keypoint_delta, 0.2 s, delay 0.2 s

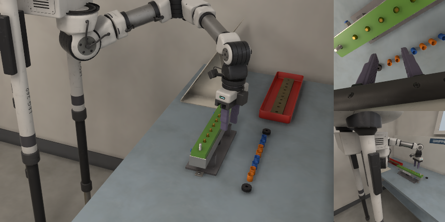R 206 644 1130, 0 100 0, 62 0 79, 46. Base. Camera 797, 1 47 88, 100 -3 0

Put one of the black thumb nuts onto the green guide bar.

R520500444556500486446501510 B500500500
